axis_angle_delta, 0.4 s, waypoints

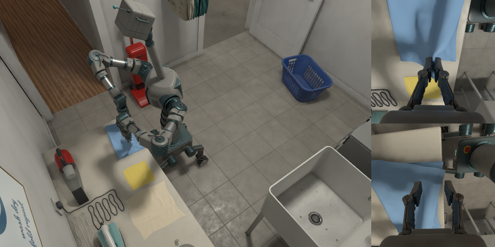R 334 -49 813, -1 -1 -100, -100 4 1, 46. L 394 151 864, 1 0 -100, -100 5 -1, 4. Base. Camera 596 1156 2310, -32 -51 -80, -85 53 0

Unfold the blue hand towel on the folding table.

right position: 0.2 2.1 -0.8; rotation: 0.02 -0.01 -1.00 10.1; gripper: 4.2
left position: 0.0 0.0 0.0; rotation: -0.22 -0.10 0.97 0.1; gripper: 0.0
base: 0.0 0.0 0.0
